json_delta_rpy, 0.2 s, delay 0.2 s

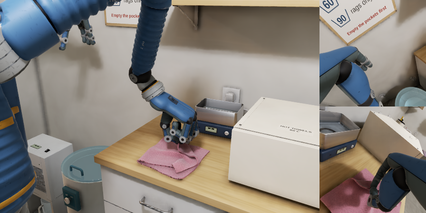R 591 -436 49, -1 0 -100, 27 -96 0, 0, tips 30 62 176, 34 82 178, 11 72 101, -19 69 90. L 704 191 373, 0 0 -100, -100 0 0, 154, tips 26 17 196, 37 -167 198, 7 -168 200, -22 -169 194. Camera -318 -928 600, 79 50 -36, 53 -85 -1

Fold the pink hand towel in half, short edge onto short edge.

{"right": {"position": {"x": 9.0, "y": -9.9, "z": 5.1}, "rotation": {"roll": 2.7, "pitch": 1.6, "yaw": 7.1}}, "left": {"position": {"x": 0.5, "y": -0.5, "z": -0.2}}}
